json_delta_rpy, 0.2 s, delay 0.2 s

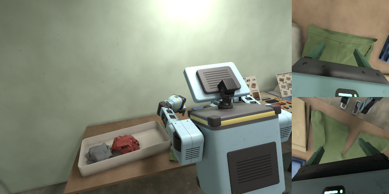R 307 -69 158, 0 0 -100, -56 83 -1, 110. L 650 27 145, 29 0 -96, 0 -100 0, 90. Base. Camera -498 501 906, 91 -13 -40, -18 -98 -9

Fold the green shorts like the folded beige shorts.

{"right": {"position": {"x": -2.4, "y": 17.0, "z": -15.2}, "rotation": {"roll": 0.1, "pitch": 0.0, "yaw": -7.8}}, "left": {"position": {"x": 2.2, "y": -2.0, "z": -12.2}, "rotation": {"roll": -0.2, "pitch": -0.1, "yaw": -0.1}, "grip": 0.79}}
